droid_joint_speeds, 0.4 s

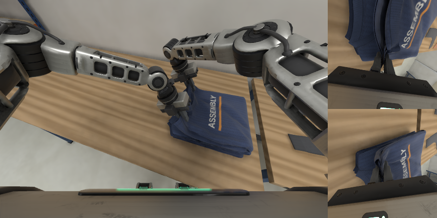R joints 90 -2 -124 45 100 -96 -118, 526 -141 913, -17 -51 -84, -26 -80 54, 8. L joints 90 16 -112 100 105 -40 55, 350 -83 915, -17 -51 -84, -27 -80 54, 9. Torso joints 449. Base. Head 0 54. Camera 113 0 1312, 58 0 -81, 0 -100 0

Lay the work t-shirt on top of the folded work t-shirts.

[-0.20, -0.14, 0.00, -0.31, -0.06, 0.05, -0.09, 0.95, -0.14, 0.01, -0.05, -0.10, -0.05, 0.03, -0.12, 0.96, 0.000, 0.000, 0.000, 0.000, 0.00, 0.00]
